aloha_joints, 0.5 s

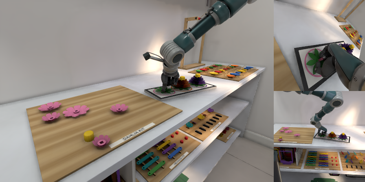R joints 19 74 -67 101 18 -65 134, 369 -458 16, 9 3 -100, 28 -96 -1, 7, tips 19 30 106, 18 61 108, 6 43 68, -10 41 61, -21 40 54. Torso joints 810. Base. Camera 100 158 261, 54 -77 -35, -82 -57 -2
[0.331, 1.289, -1.177, 1.765, 0.311, -1.131, 2.339, 0.08, 0.019, 0.030, 0.106, 0.018, 0.061, 0.108, 0.006, 0.043, 0.068, -0.010, 0.041, 0.061, -0.021, 0.040, 0.054, 0.810, 0.000, 0.000, 0.000]

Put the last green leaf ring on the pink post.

[0.330, 1.280, -1.177, 1.754, 0.307, -1.129, 2.340, 0.00, 0.018, 0.033, 0.104, 0.019, 0.058, 0.107, 0.006, 0.044, 0.067, -0.010, 0.042, 0.058, -0.021, 0.041, 0.053, 0.810, 0.000, 0.000, 0.000]
